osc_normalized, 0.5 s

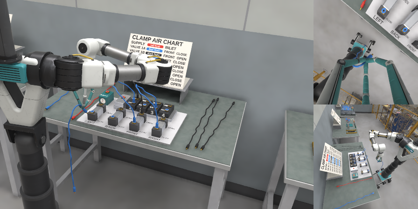R 306 -116 1047, -15 9 -98, -5 -100 -8, 0, tips 0 -6 200, 3 4 198, -7 4 201. Base. Camera -935 -678 1803, 86 14 -48, 18 -98 5

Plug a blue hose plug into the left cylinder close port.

[0.593, 0.029, -0.213, 0.173, 0.249, 0.146, 0.65, 0.000, 0.007, -0.007, -0.008, -0.006, -0.013, 0.006, -0.007, -0.013, 0.000, 0.000, 0.000]
